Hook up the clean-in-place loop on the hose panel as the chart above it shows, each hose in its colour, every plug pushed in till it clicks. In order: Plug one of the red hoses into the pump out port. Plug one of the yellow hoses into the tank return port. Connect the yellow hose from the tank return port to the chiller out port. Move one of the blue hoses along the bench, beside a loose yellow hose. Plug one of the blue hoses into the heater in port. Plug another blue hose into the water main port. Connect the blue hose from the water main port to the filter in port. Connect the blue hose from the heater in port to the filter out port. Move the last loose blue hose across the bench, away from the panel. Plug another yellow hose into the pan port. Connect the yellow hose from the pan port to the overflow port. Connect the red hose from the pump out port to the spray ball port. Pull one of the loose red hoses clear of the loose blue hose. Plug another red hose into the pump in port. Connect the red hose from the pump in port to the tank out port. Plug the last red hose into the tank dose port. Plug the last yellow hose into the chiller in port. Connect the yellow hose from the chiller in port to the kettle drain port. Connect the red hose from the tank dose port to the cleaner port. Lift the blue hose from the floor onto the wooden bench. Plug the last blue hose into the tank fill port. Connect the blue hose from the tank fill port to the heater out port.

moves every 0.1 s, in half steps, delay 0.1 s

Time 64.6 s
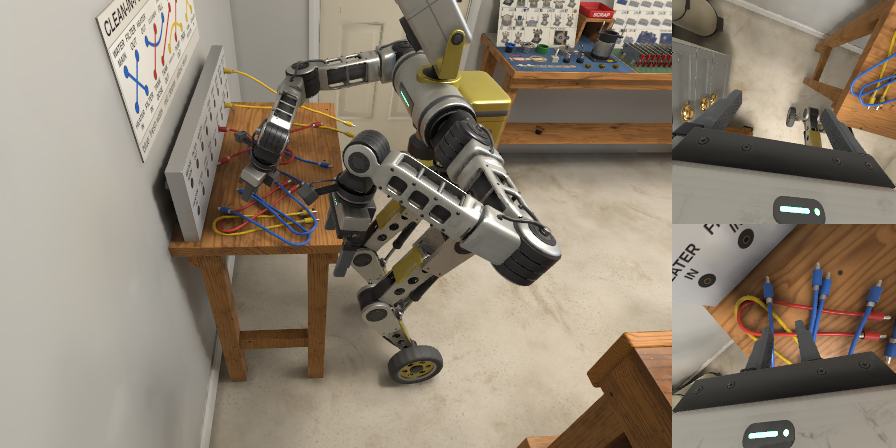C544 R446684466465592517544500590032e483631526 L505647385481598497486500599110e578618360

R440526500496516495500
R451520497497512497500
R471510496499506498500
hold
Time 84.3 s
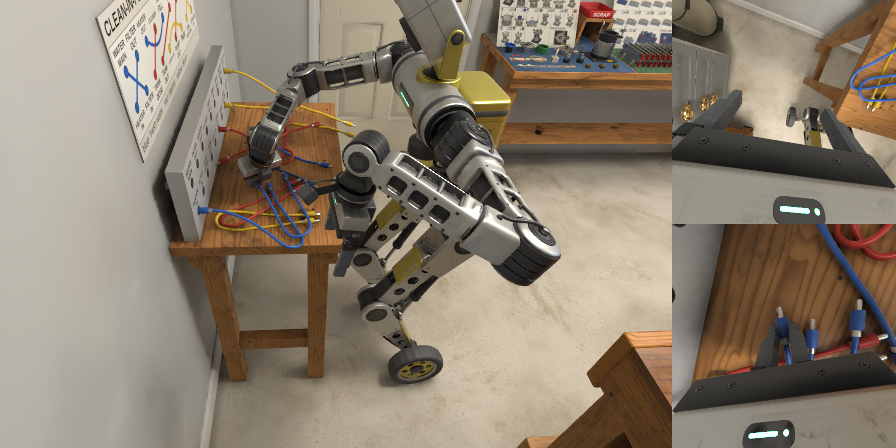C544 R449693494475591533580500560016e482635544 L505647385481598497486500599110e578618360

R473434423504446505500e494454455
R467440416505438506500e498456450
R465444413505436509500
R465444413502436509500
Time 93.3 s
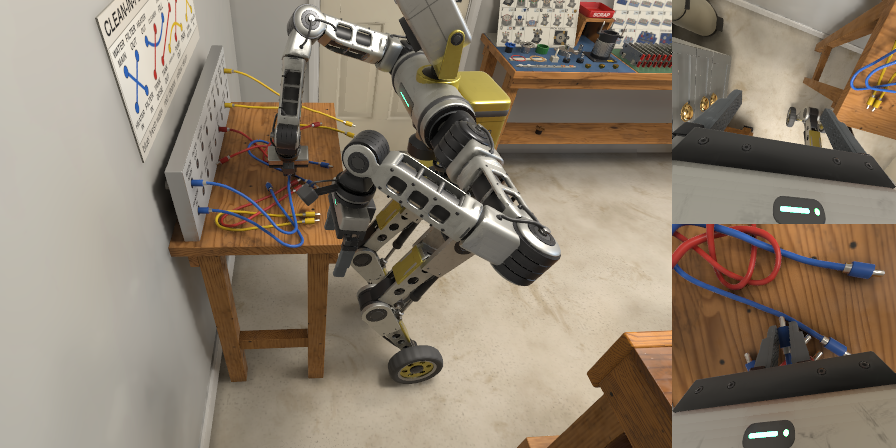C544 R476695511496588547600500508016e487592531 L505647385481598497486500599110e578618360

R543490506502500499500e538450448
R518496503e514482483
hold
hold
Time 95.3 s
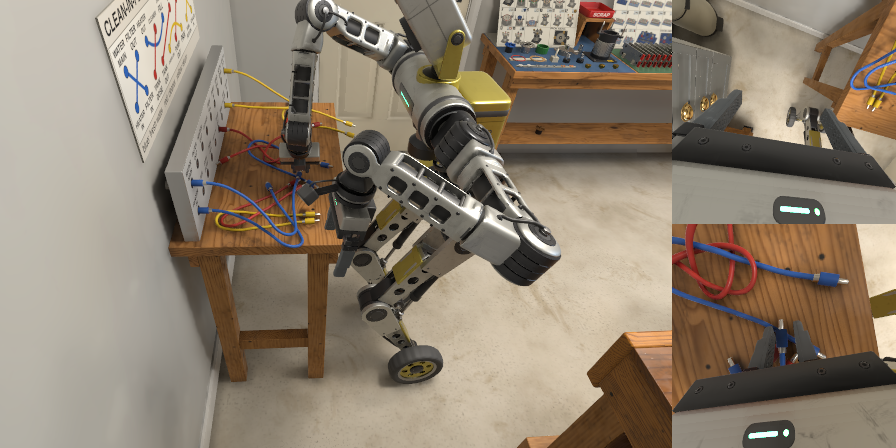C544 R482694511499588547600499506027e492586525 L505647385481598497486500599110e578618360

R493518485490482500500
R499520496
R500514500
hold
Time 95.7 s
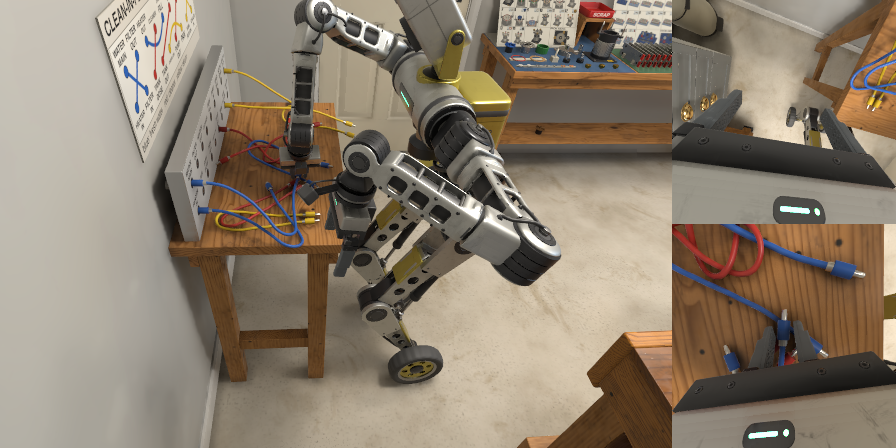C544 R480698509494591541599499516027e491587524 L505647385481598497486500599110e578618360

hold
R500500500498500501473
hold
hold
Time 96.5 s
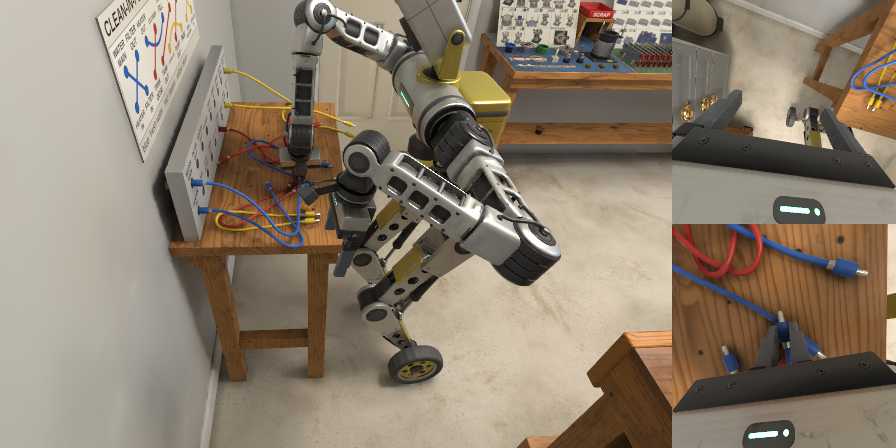C544 R480698509493591541599500516016e491587525 L505647385481598497486500599110e578618360

hold
hold
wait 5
R496472493500498500500
R489444483500494500500
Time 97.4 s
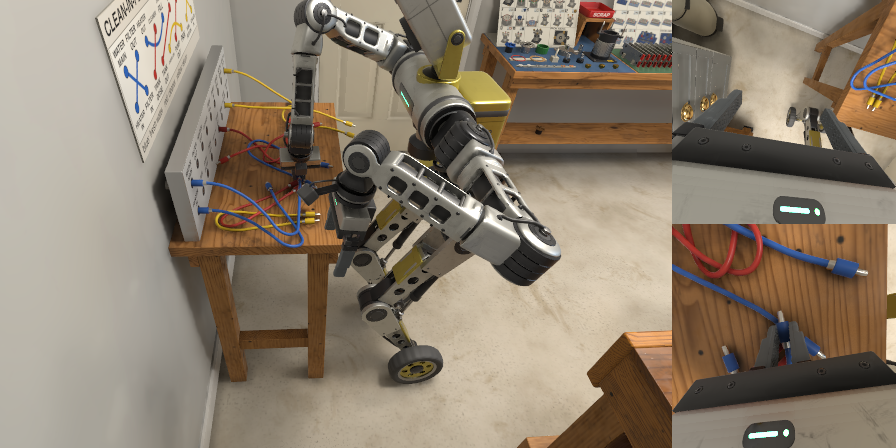C544 R480696508493591541599500517016e491586525 L505647385481598497486500599110e578618360

R470442470503474500500
R449458459503454500500
R435476452504444502500e490514503
R428488450503440503500e474538519
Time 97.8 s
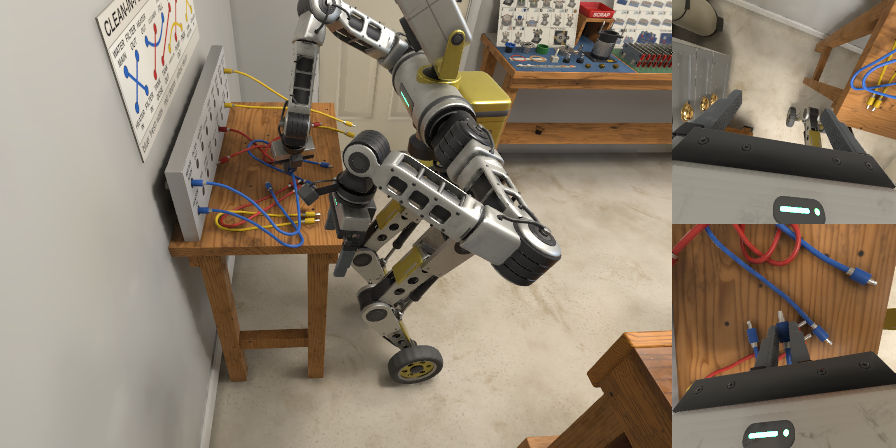C544 R470686500481590539590500544016e492584526 L505647385481598497486500599110e578618360

R431496451503438503500e468550527 L500500500
R434498451503438503500e469554531
R432498452503438503500e473552530
R431498453500438503500e482538520
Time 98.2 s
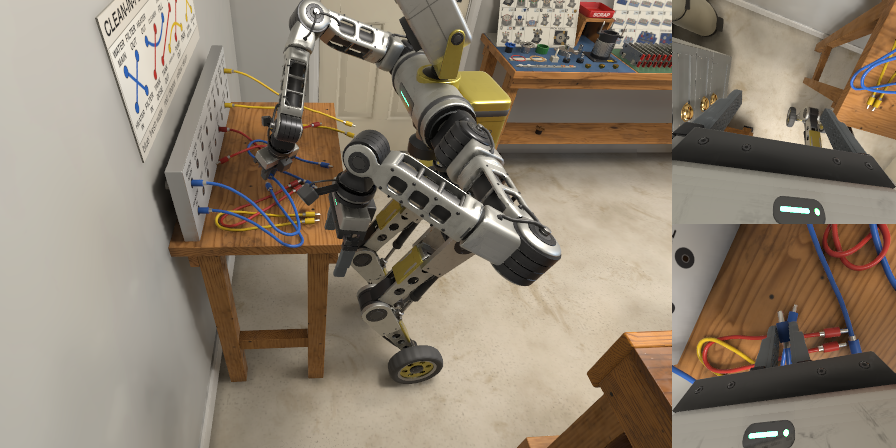C544 R455685489464589528561500579016e486595532 L505647385481598497486500599110e578618360

R431496453500438503500e492518509
R435496452501438504500
R437496451501438504500
R437498451500440503500
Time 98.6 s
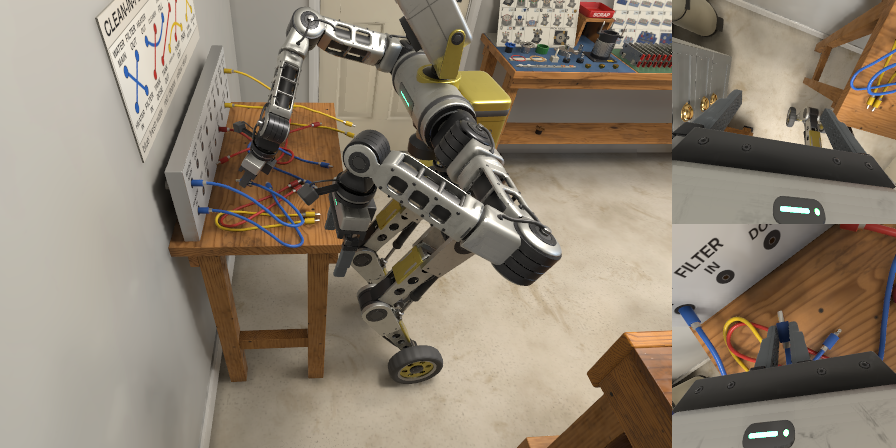C544 R441685479453588510519500598016e484599534 L505647385481598497486500599110e578618360

R443506462498452501500
R453514474498468501500e491538508
R470512486498484501500e492534506
R482504494498494501500
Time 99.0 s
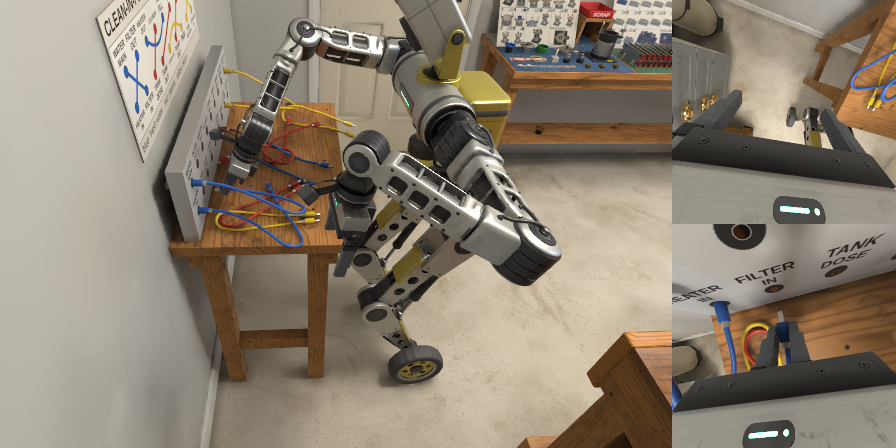C544 R431686474452588497494500600016e482606535 L505647385481598497486500599110e578618360

R490500498
R493500498
R496500498
R496500498
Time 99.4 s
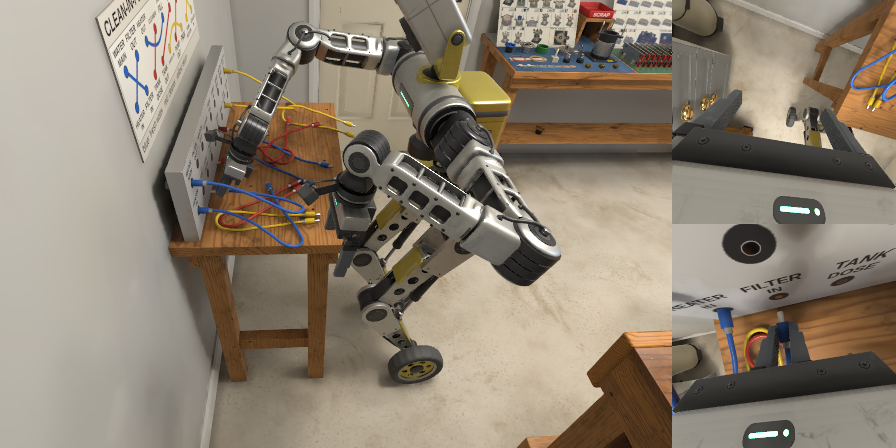C544 R429686473452587496493501600016e482607535 L505647385481598497486500599110e578618360

R497500500
hold
hold
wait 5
R491500502501500502500
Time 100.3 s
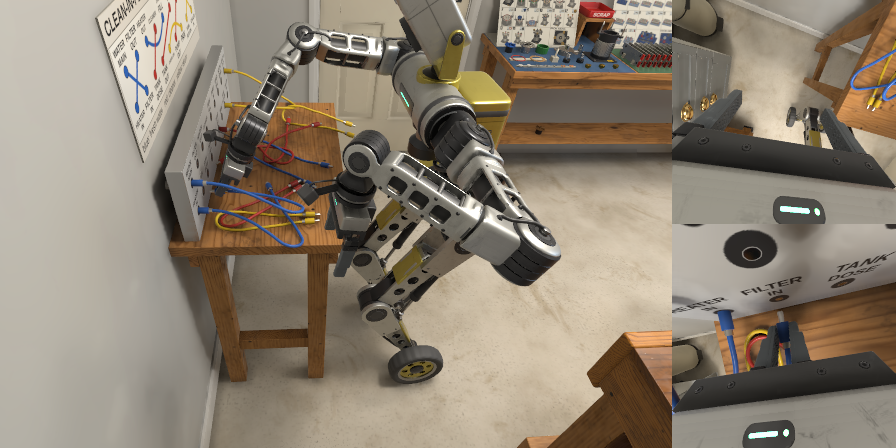C544 R428686473452587496493501600016e482608534 L505647385481598497486500599110e578618360

R483500501
R483502501501500502500
R489502499
R492500499
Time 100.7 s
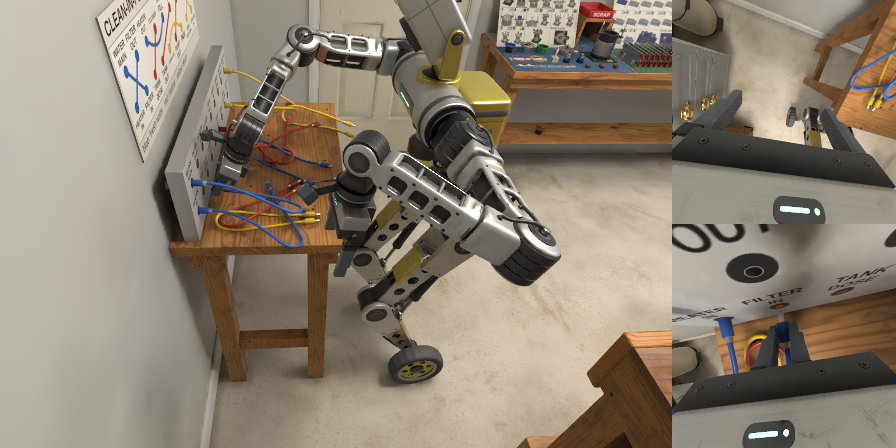C544 R425687473451587497493500600016e482609534 L505647385481598497486500599110e578618360

R492500499
R489500499
R487498500
R484498500
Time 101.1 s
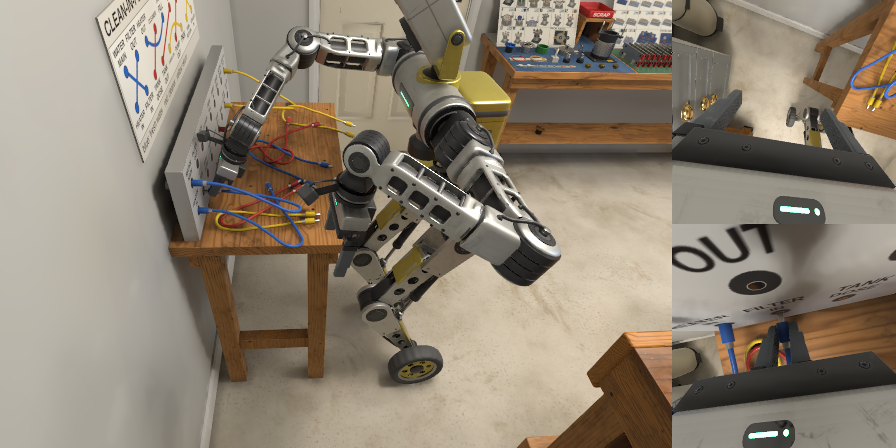C544 R423687473451587497494499600016e482610533 L505647385481598497486500599110e578618360

R480500498
R480500498
R480502498
hold
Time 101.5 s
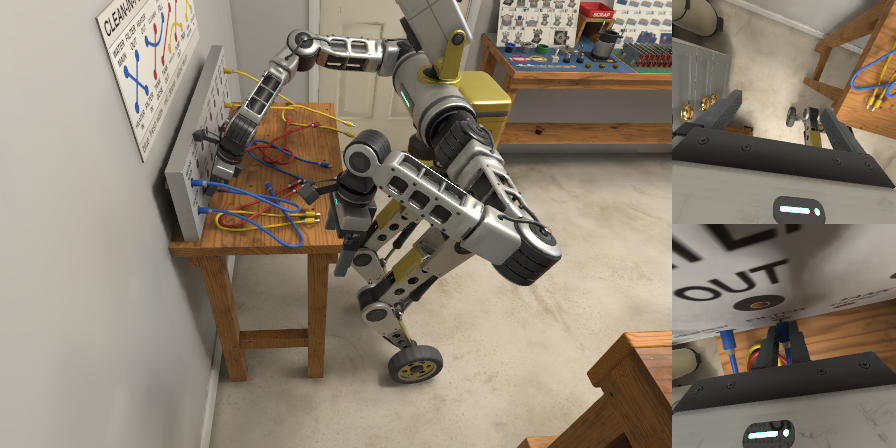C544 R421686473452587498494499600016e482612532 L505647385481598497486500599110e578618360

hold
hold
R497500500
R502500499
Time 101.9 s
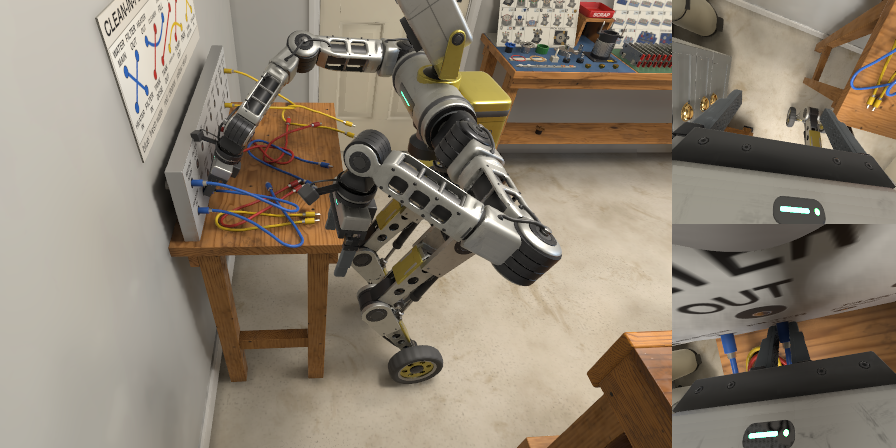C544 R420687473451587497494499600016e482612532 L505647385481598497486500599110e578618360

R504500499
hold
hold
R503500497500500500514
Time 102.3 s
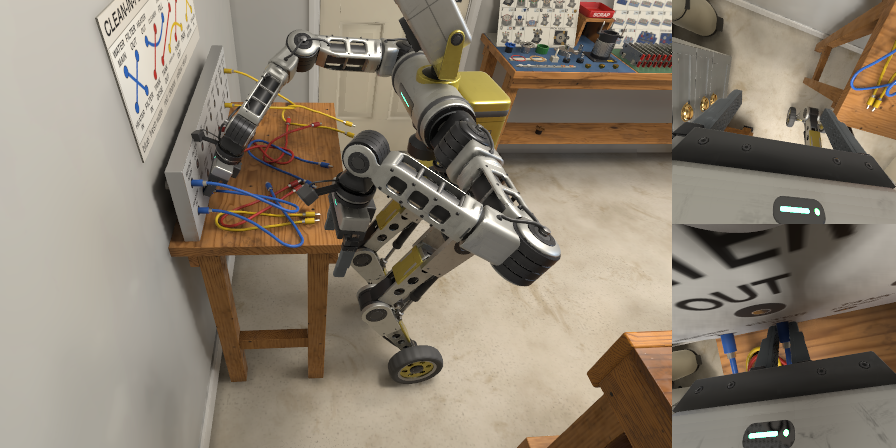C544 R420687473450587497494499600016e482612532 L505647385481598497486500599110e578618360

R503496497
R513476500e502476506
R524456504e504458517
R529448504e506454523
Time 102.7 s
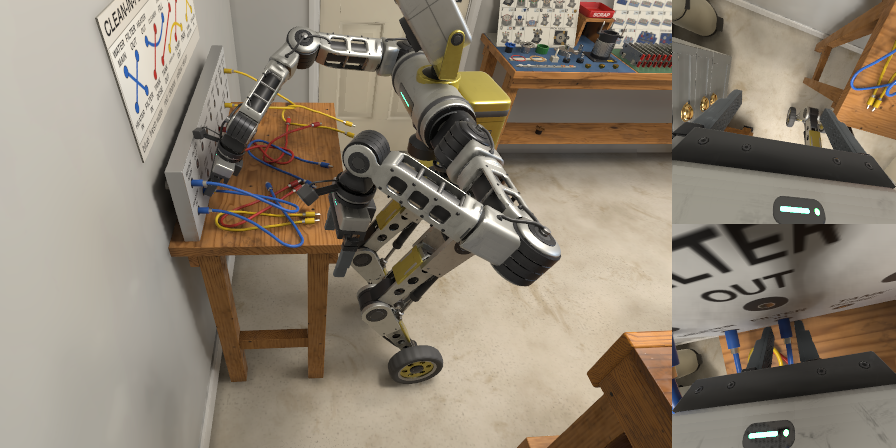C544 R423682473450587497494500600030e482607534 L505647385481598497486500599110e578618360

R527454504e506462516
R516472500
R506490501
hold
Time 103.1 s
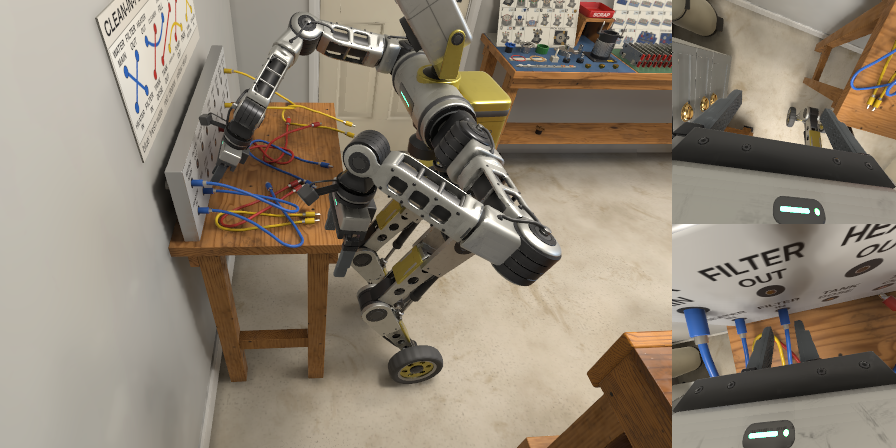C544 R427675474450587497494499600030e483602536 L505647385481598497486500599110e578618360

hold
hold
Re493522511
Re488544520
Re488556523
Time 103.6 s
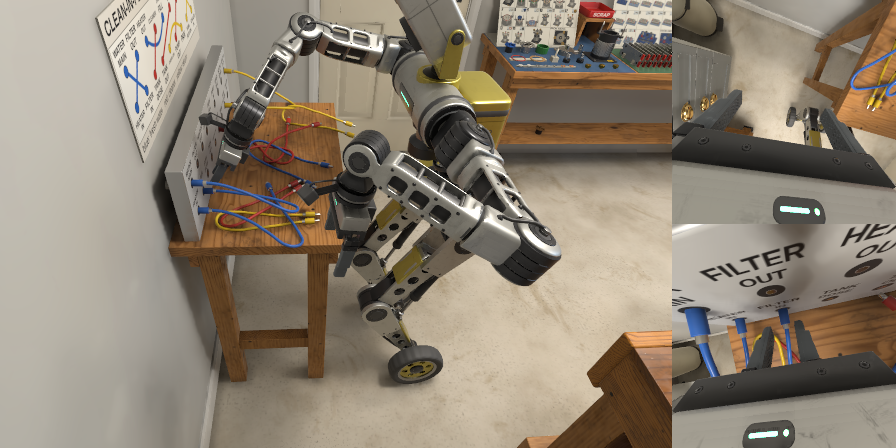C544 R427675473450587497494499600030e482606538 L505647385481598497486500599110e578618360

R499500498e492556522
Re494556515
Re496560514
Re499562511
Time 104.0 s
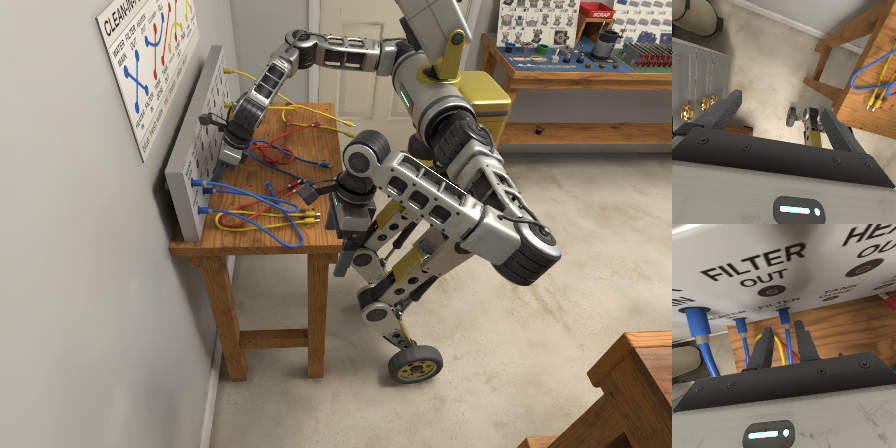C544 R427675473451587497494500600030e480616541 L505647385481598497486500599110e578618360

Re502578509 Le500500500
Re504604505
Re508582501
Re511560494
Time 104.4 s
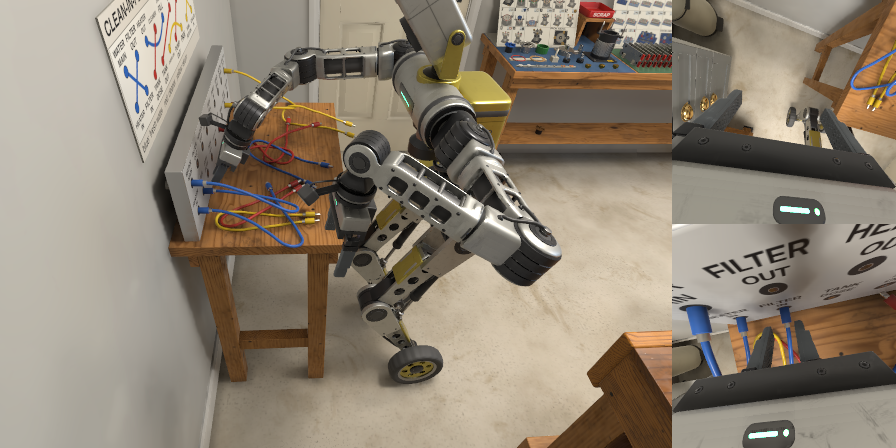C544 R427675474451587497494500600030e481631542 L505647385481598497486500599110e578618360

Re512556490
Re511540491
hold
R500500500
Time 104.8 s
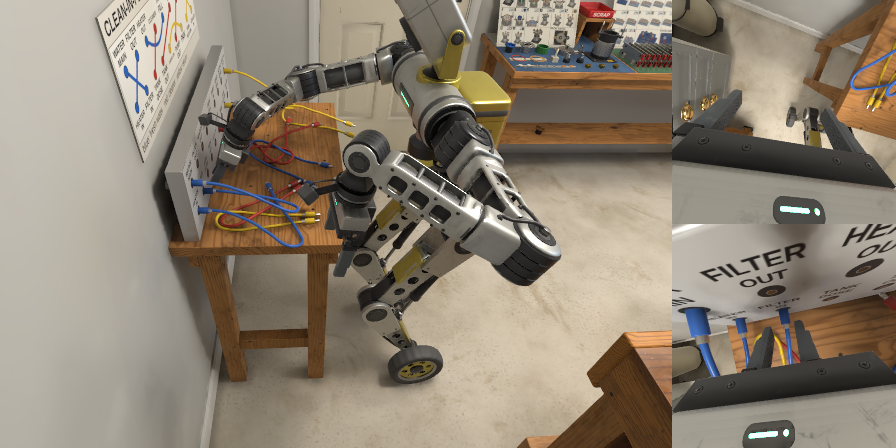C544 R427675473451587497494500600030e483640540 L505647385481598497486500599110e578618360

hold
hold
R520508512500518497500
R543516524499538496504
R561522533498552494500
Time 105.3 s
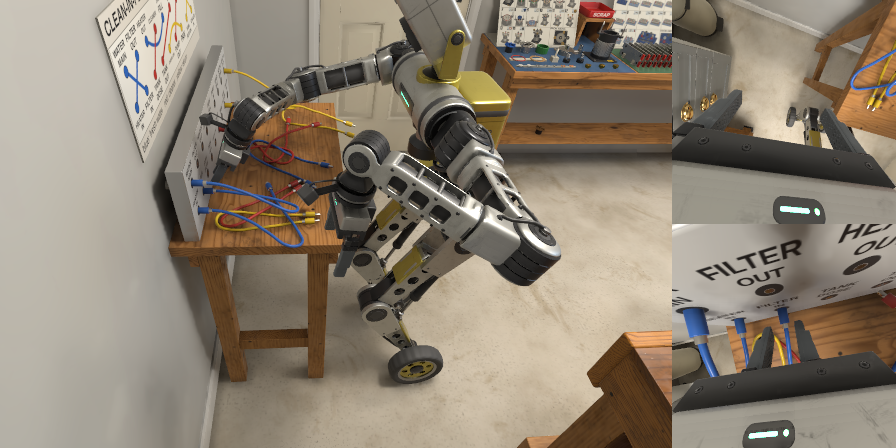C544 R430676475451587502503499600030e484641540 L505647385481598497486500599110e578618360

R569524539498562491500
R574526543497566490497
R577528543496568493500e506518508
R575532544496568493500e500502516
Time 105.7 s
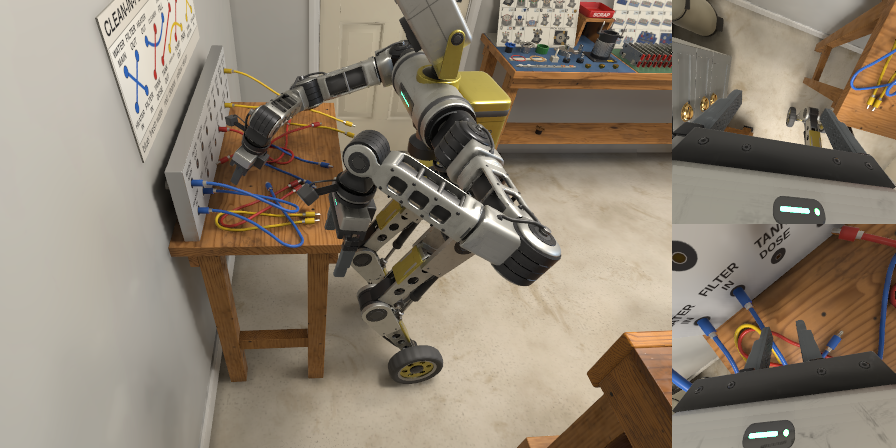C544 R445681483461590519546501589031e486647541 L505647385481598497486500599110e578618360

R571534543495564491500e498498523
R562536535495556494500e498496523
R550530526496544495500e498496517
R527516514499526496504e500498510
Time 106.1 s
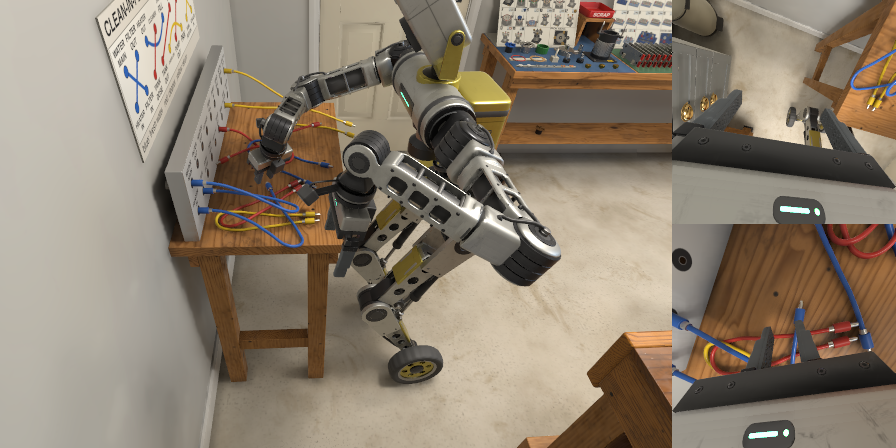C544 R459689491476592530580501560031e485647546 L505647385481598497486500599110e578618360

R509506505e500500503
R502502499499502498497
R500500500
hold
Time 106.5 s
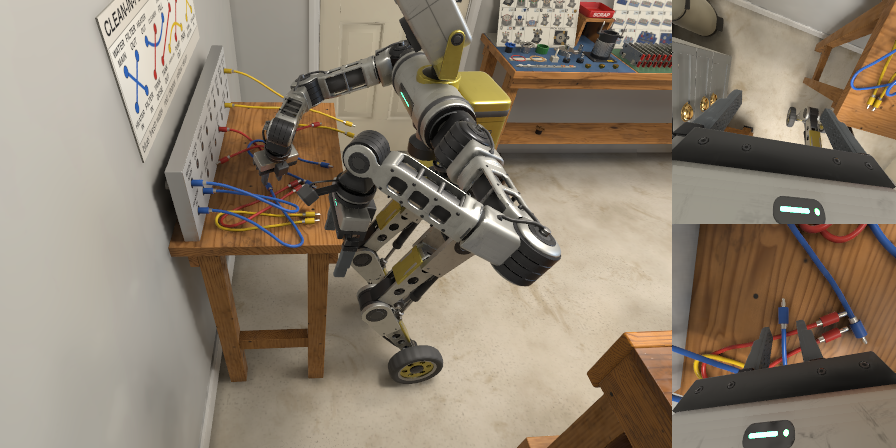C544 R461690492480593531584500554031e485647546 L505647385481598497486500599110e578618360

hold
hold
R495526507504500502500e497490503
R490550513507500505500e495484507
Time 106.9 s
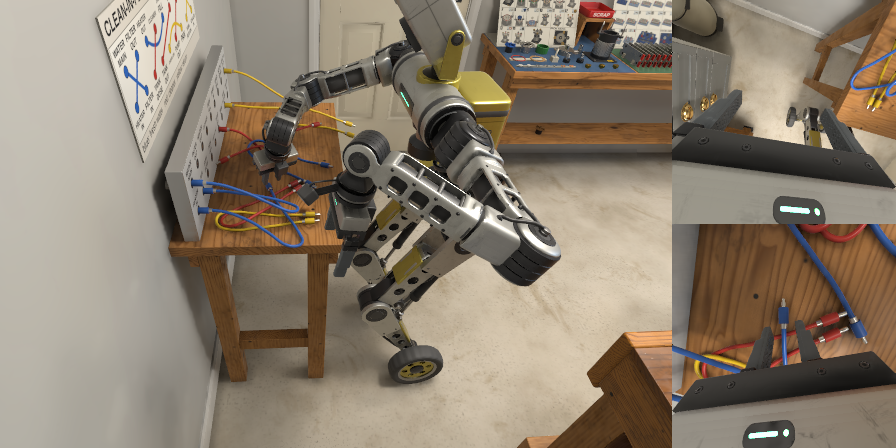C544 R461692493479592532584500554031e485646546 L505647385481598497486500599110e578618360

R488554517e495486507
R490542516501502502500e499498508
R493524511
hold
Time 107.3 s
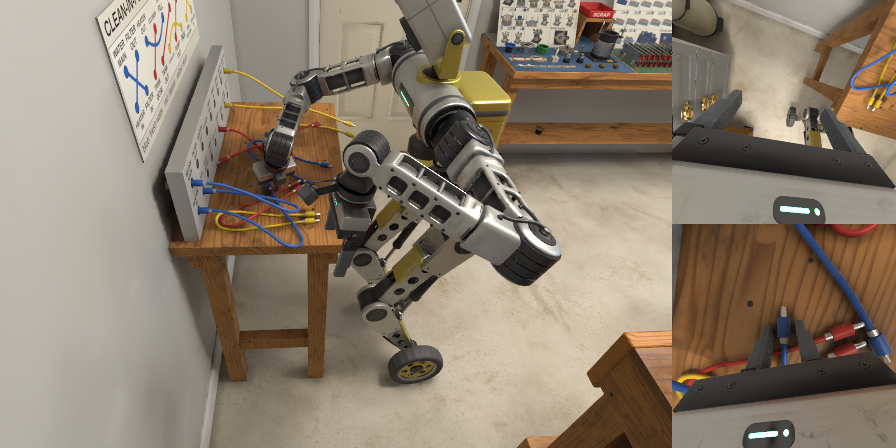C544 R459701496478591535585500553032e485645548 L505647385481598497486500599110e578618360

hold
R500502500500498500469
hold
hold
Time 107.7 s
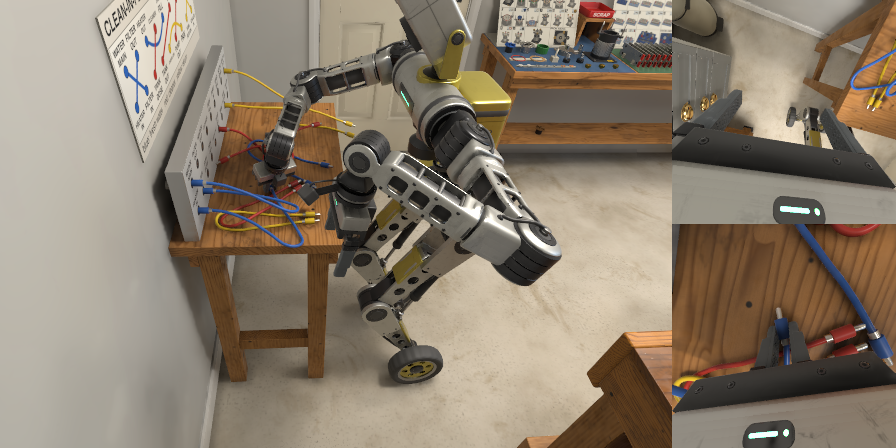C544 R459701496478591534584500554016e485645548 L505647385481598497486500599110e578618360

hold
hold
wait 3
R499470493500498500500e493480495
R497436484501492502500e483446488
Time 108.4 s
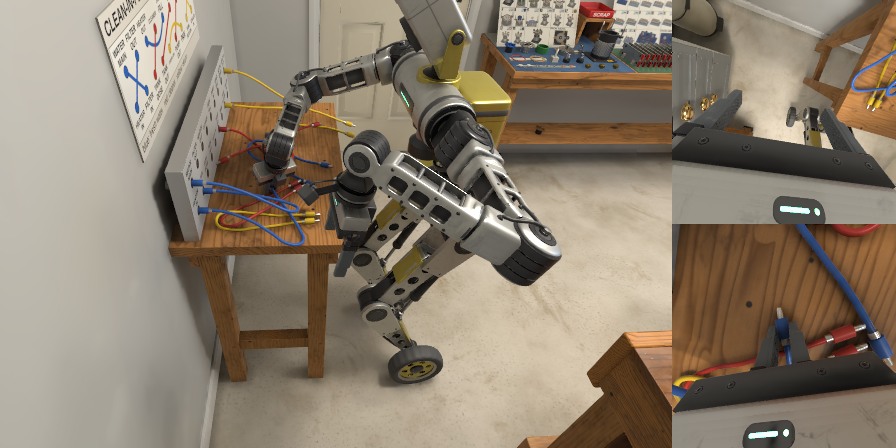C544 R459701496478591534584500554016e484644548 L505647385481598497486500599110e578618360

R484420471503474503500e478416482
R466422465504456502500e483422483
R451430463505444503500e491442489
R447440461505438506500e495454494
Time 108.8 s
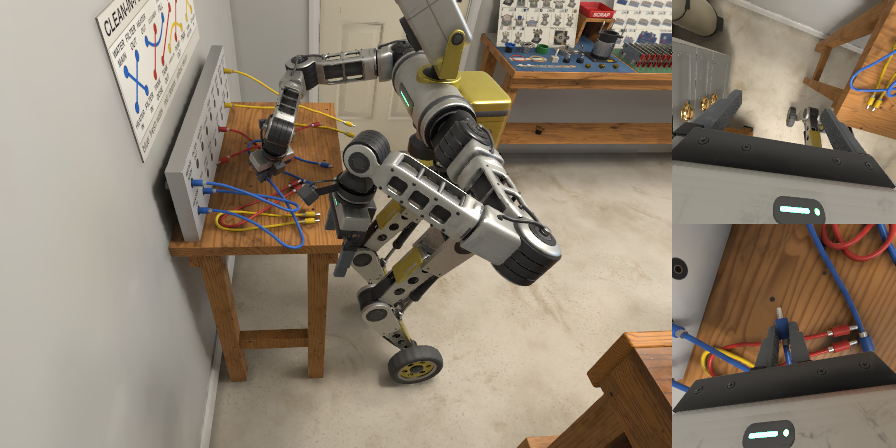C544 R454684490469590530570500572016e481628545 L505647385481598497486500599110e578618360

R444444458504436507500e496456495
R443444456504436507500
R445444455502434509500
R448446455502436509500
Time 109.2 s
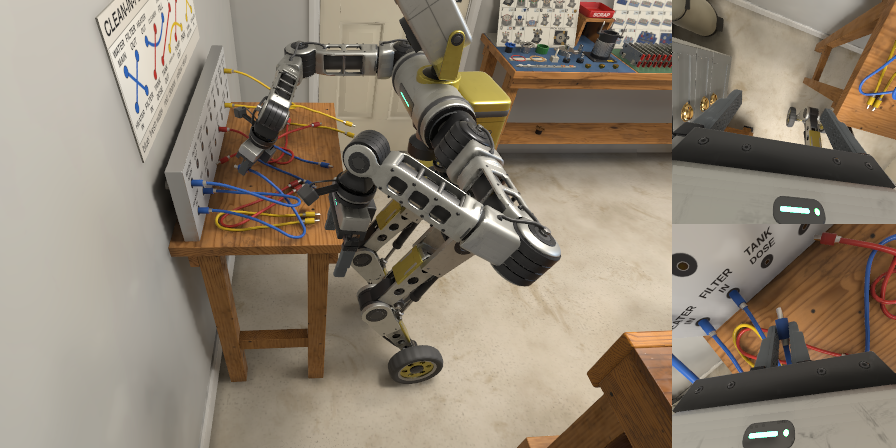C544 R442672481453587514529500596016e480620544 L505647385481598497486500599110e578618360

R451460463501448507500
R459478472499462506500
R470490486500478503500
R481496495
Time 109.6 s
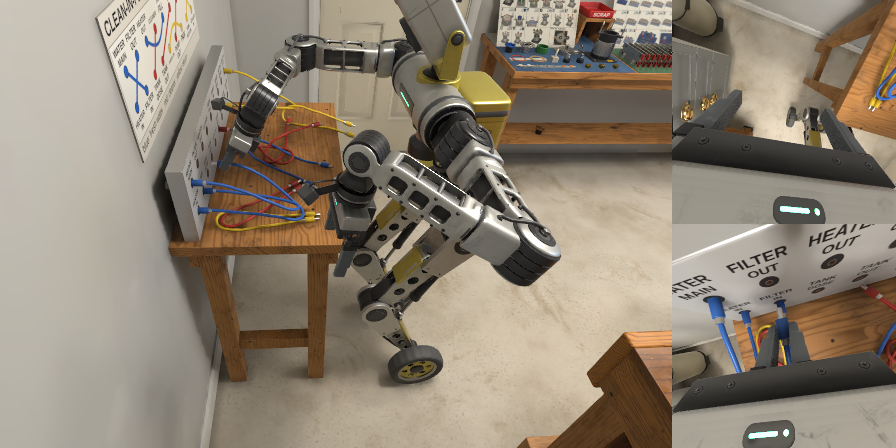C544 R432665474447585497494500600016e480618545 L505647385481598497486500599110e578618360

R489500499
R492502499
R494500499
R494500499
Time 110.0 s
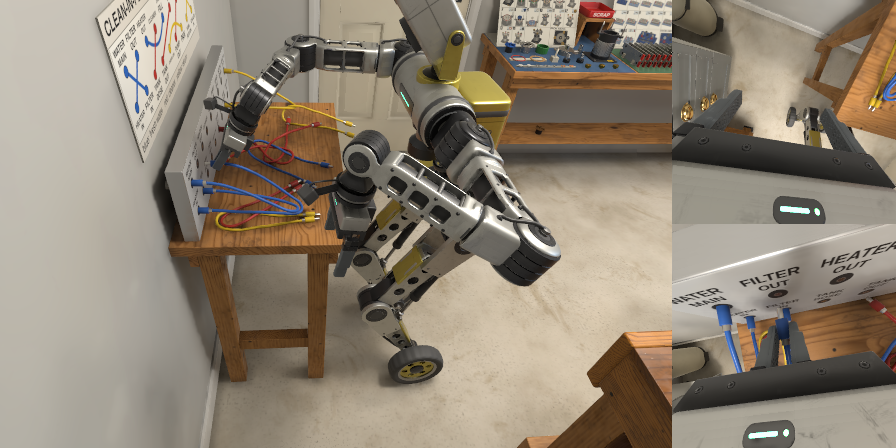C544 R429665473447585496493500600016e480618544 L505647385481598497486500599110e578618360

hold
hold
hold
hold
R493500504500502497500
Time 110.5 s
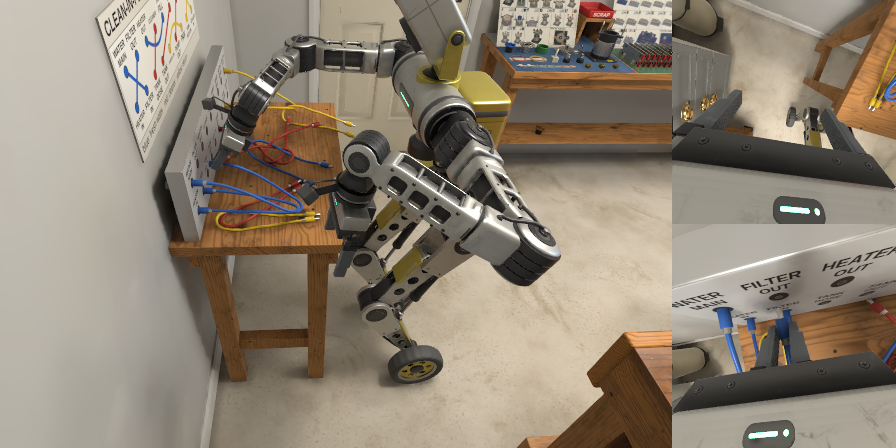C544 R429665473447585496493500600016e480618544 L505647385481598497486500599110e578618360

R487500506
R487500503
R489500499
R490500498
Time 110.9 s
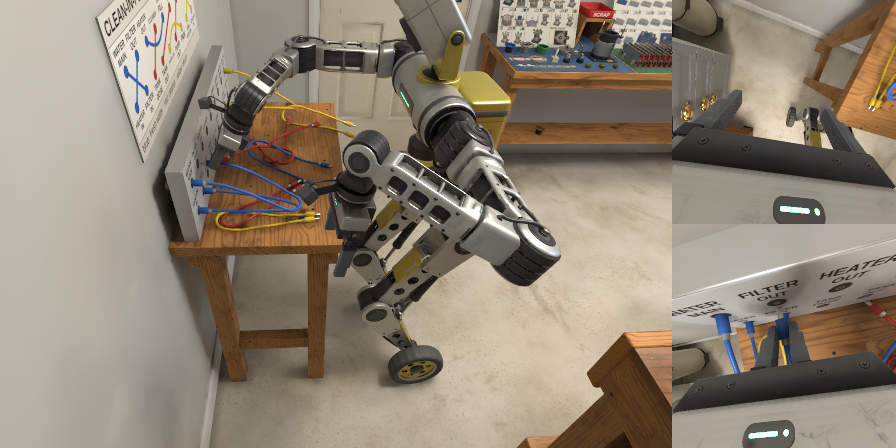C544 R426665474448585497494500600016e480619543 L505647385481598497486500599110e578618360

R489500499
R487500497
R485500497
R483498498
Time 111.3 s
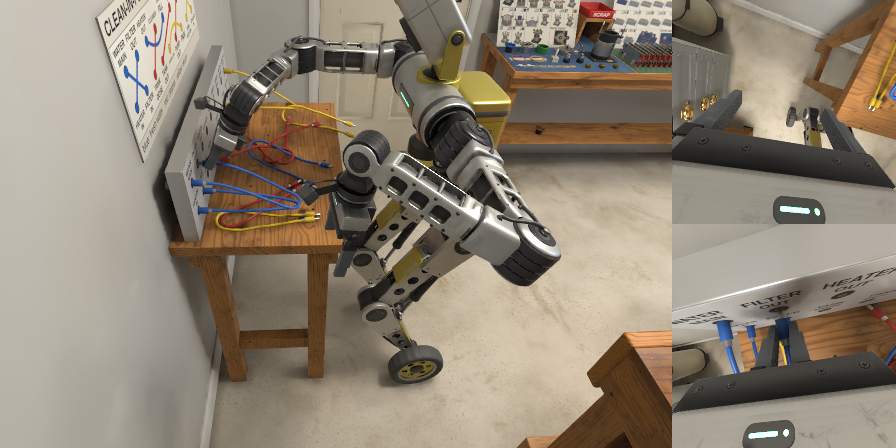C544 R424665474448585497494500600016e480619542 L505647385481598497486500599110e578618360

R480498498
R483500498
R482500500498500501500
hold
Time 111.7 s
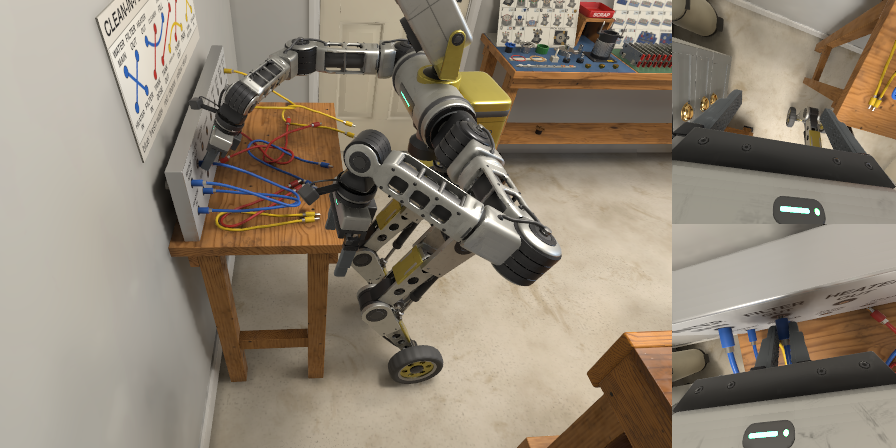C544 R422665473449586497494500600015e481619540 L505647385481598497486500599110e578618360

hold
R490500500
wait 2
R496500501
R503500503
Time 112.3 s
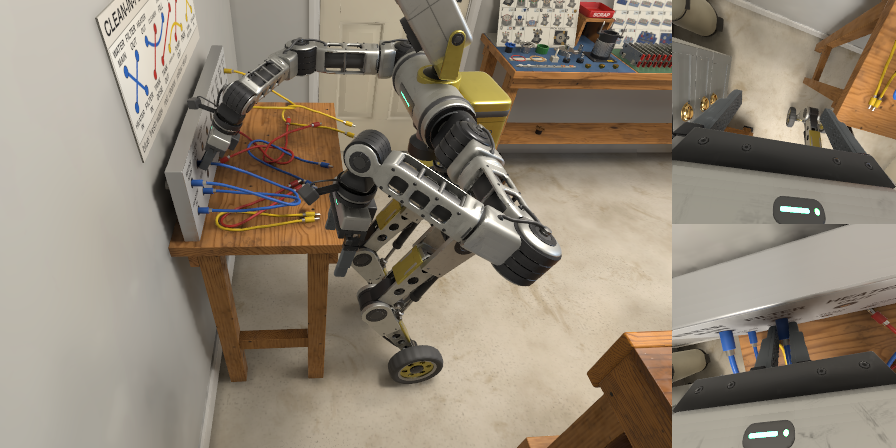C544 R421665473449586497494500600015e480619540 L505647385481598497486500599110e578618360

R504500502
R504500502
hold
hold
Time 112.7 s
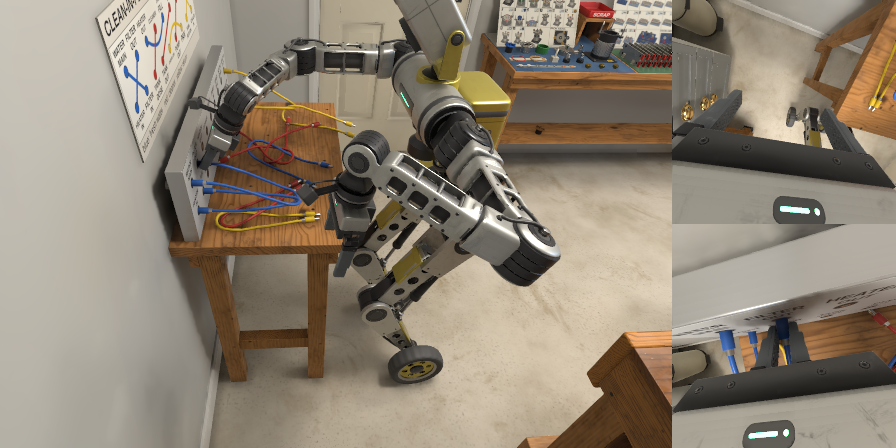C544 R421665473448585496493501600015e480619541 L505647385481598497486500599110e578618360

R501500502502500499515
R504496502
R518476503
R530456509497500500500
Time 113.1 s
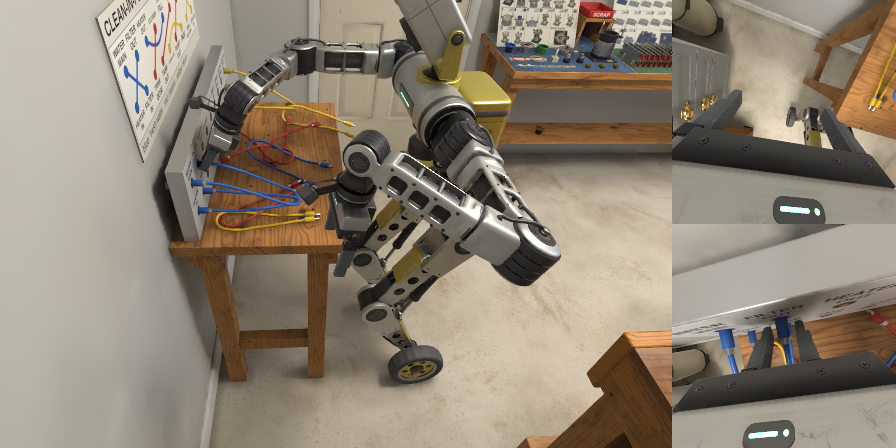C544 R423663474448586497493500600030e480618542 L505647385481598497486500599110e578618360

R528464528493498495500
R523490551490498490500
R520514572487498490500
R520524582484496490497e518520607
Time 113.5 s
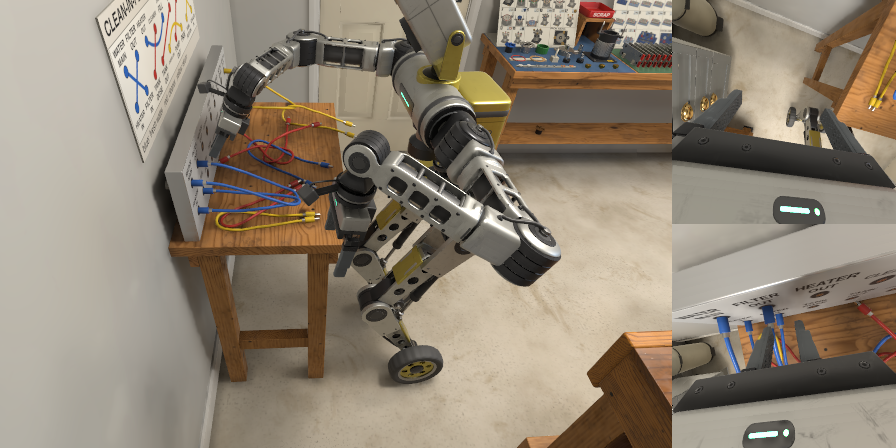C544 R429659484452587490492508599030e481619556 L505647385481598497486500599110e578618360

R523526582483494488507
R523526579484494487500
R522526578485494489500
R521528579485494489505
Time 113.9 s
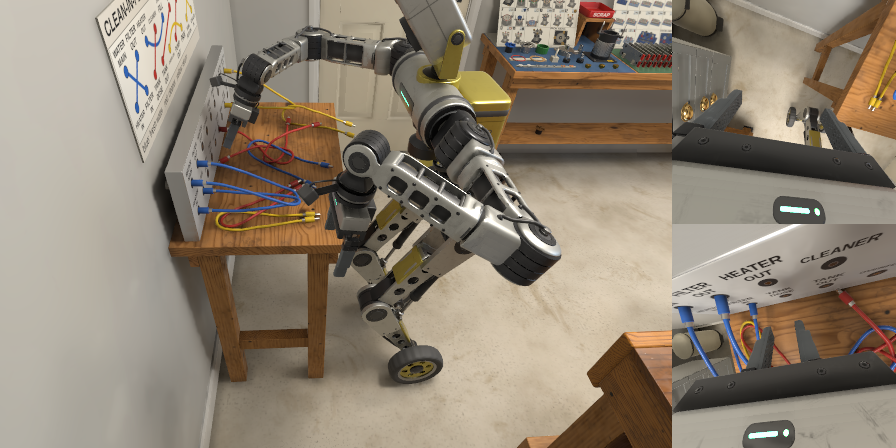C544 R434665501460589477489520597027e488624577 L505647385481598497486500599110e578618360

R519528577484494487500
R517530574484494487500
R520532572485494489500
R526532572485494489500
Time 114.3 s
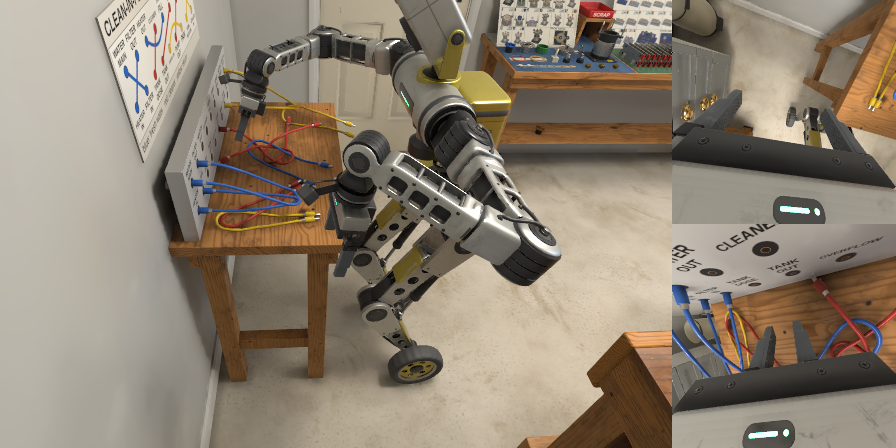C544 R438671517469588465487533594025e499628593 L505647385481598497486500599110e578618360

R527530574485492489500e557504557
R522528575485492489496e557502551
R521524576485492489500e554500544
R522522578485492489500
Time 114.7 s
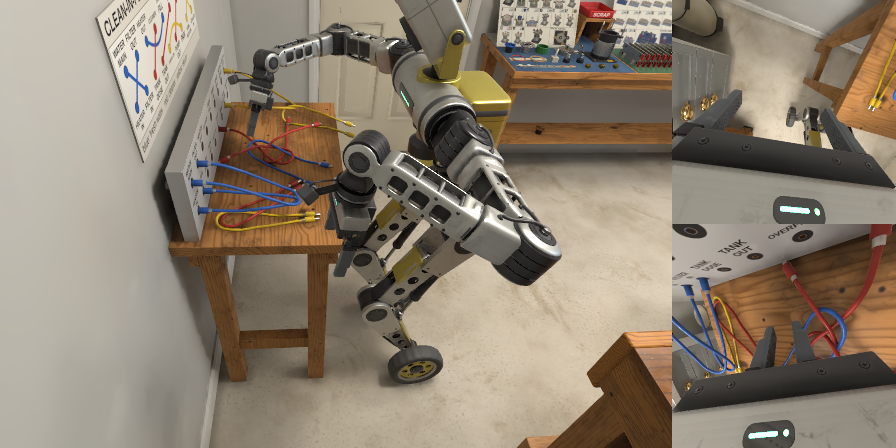C544 R443677533479586453485544588021e511629604 L505647385481598497486500599110e578618360

R521522579485492489500
R518524578485492489500
R514524571487492490500
R513518560488492492500
